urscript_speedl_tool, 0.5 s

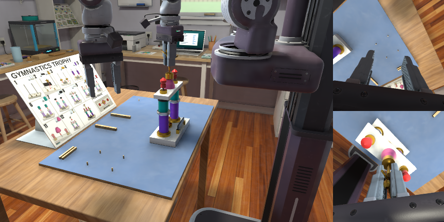R 10 181 841, -1 100 0, -56 0 83, 13. L -157 196 582, 0 100 0, -90 0 -43, 53. Base. Camera 471, 0 40 92, 100 0 0

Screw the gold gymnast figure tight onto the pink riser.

speedl(in_tool([-0.001, 0.000, 0.000, 0.01, -0.02, 0.09]), a=5) # right
rq_move(0) # right
speedl(in_tool([0.000, 0.000, 0.000, 0.00, 0.00, 0.00]), a=5) # left
rq_move(112) # left
set_base([0.000, 0.000, 0.000])
